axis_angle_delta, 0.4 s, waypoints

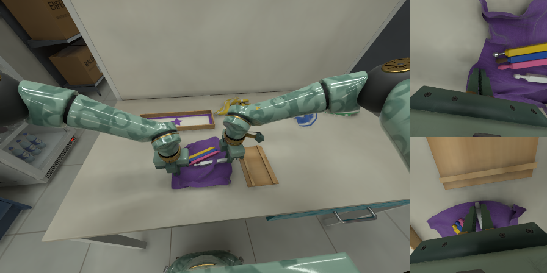R 462 -133 829, 0 0 -100, -100 -10 0, 12. L 431 78 813, 0 0 -100, 0 -100 0, 4. Base. Head -6 49. Camera 169 -7 1309, 66 -6 -75, -10 -100 0

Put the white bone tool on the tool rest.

right position: 0.2 -1.1 0.2; rotation: -0.99 0.13 0.07 0.2; gripper: 0.0
left position: 0.0 0.1 -0.4; rotation: 0.48 0.73 0.48 0.2; gripper: 0.7
base: 0.0 0.0 0.0
